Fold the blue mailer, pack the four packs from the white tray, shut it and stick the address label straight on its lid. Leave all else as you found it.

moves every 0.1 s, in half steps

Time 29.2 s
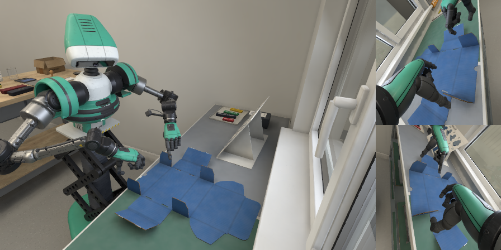C525 R449646444509599505589489544044t516507617i516589620m505544586r490540566l479539559e343618419 L482649486502599490481510598072t515512623i515394624m506456574r490459566l479461559e474622597

Rt497483506i505514505m500555540
R500500500t501488502i505506502m501548521
Rt501494500i504503500m501531504
Rt500497500m501513500
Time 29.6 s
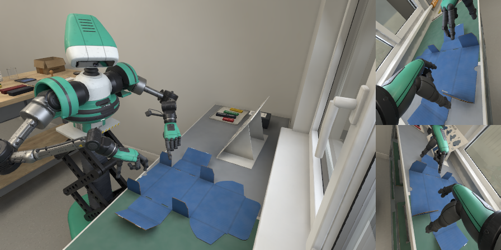C525 R449646444509599505589489544096t516489623i523604625m506600626r490540566l479539559e343618419 L482649486502599490481510598072t515512623i515394624m506456574r490459566l479461559e474622597

hold
Rm500502500
R500500500498494499500t500505502i500495501m500496500 L503502486502502501500
R497502503492480499500t500511502i500489501m500490500 L510506450506508500500
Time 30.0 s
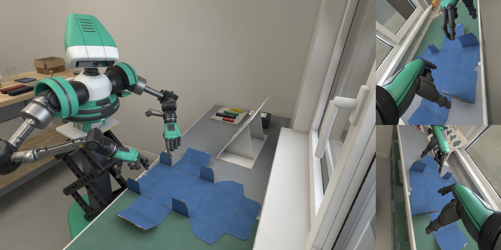C525 R449646444509599505588489546096t515489623i523603625m506605626r490540566l479539559e343618419 L482649485502600490481510598072t515512623i515394624m506456574r490459566l479461559e474622596

R495504502488470498500t500512501i500489500m500489500 L518510419508514501500
R495506502488466498500t500511500i501493499m500489500 L520512407510518502500
R495504502488464498500t500509499i501492499m500489499 L519516411510518502500
R494502504488464498500t500511500i500489500m500488500 L514526422509514499500
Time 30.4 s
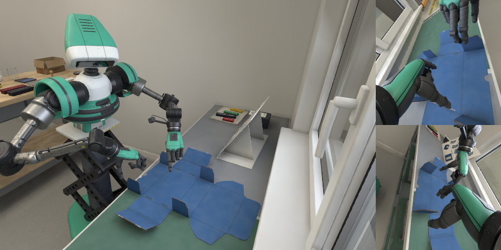C525 R448647444510599499577493564074t515503625i524591626m506592626r490540566l479539559e346619419 L485651469500600497492503600072t515512623i515394624m506456574r490459566l479461559e475620574

R493502506488464498500t500512500i500488500m500488500 L512542440507510498500
R493504506488464498500t500512500i500488500m500488500 L507562464507504498500
R496508505490468498500t500510500i500488500m500488500 L506572485507500498500
R496524505492476499500t500509500i500490500m500490500 L503568497e490516492
